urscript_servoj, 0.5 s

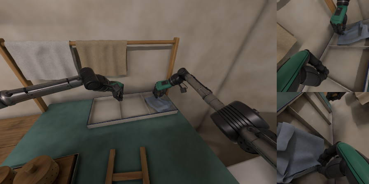R joints 78 22 -43 34 88 -75 -90, 698 -207 22, 28 5 -96, 11 99 9, 3, tips 15 37 125, 24 56 126, 6 54 126, -10 40 66, -22 39 59. L joints 98 42 -90 101 65 -49 36, 587 45 97, 15 -9 -99, -83 53 -17, 0, tips 14 -42 123, 23 -47 124, 6 -49 125, -10 -43 56, -22 -42 51. Torso joints 241. Base. Head -6 26. Camera 149 -9 423, 83 -9 -55, -10 -100 1
servoj([1.3590, 0.3925, -0.7550, 0.6018, 1.5363, -1.3089, -1.5635]) # right
rq_move(247) # right
set_thumb([0.015, 0.037, 0.125]) # right
set_index([0.024, 0.056, 0.126]) # right
set_middle([0.006, 0.054, 0.126]) # right
set_ring([-0.010, 0.040, 0.066]) # right
set_little([-0.022, 0.039, 0.059]) # right
servoj([1.7081, 0.7329, -1.5733, 1.7580, 1.1305, -0.8622, 0.6247]) # left
rq_move(255) # left
set_thumb([0.014, -0.042, 0.123]) # left
set_index([0.023, -0.047, 0.124]) # left
set_middle([0.006, -0.049, 0.125]) # left
set_ring([-0.010, -0.043, 0.056]) # left
set_little([-0.022, -0.042, 0.051]) # left
set_torso([0.241])
set_base([0.000, 0.000, 0.0000])
set_head([-0.0983, 0.4495])

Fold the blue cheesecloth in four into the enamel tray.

servoj([1.3613, 0.3879, -0.7559, 0.6028, 1.5338, -1.3079, -1.5577]) # right
rq_move(255) # right
set_thumb([0.015, 0.048, 0.122]) # right
set_index([0.023, 0.048, 0.124]) # right
set_middle([0.006, 0.048, 0.124]) # right
set_ring([-0.010, 0.040, 0.065]) # right
set_little([-0.021, 0.039, 0.059]) # right
set_thumb([0.016, -0.054, 0.119]) # left
set_index([0.022, -0.044, 0.122]) # left
set_middle([0.006, -0.044, 0.122]) # left
set_little([-0.021, -0.042, 0.051]) # left
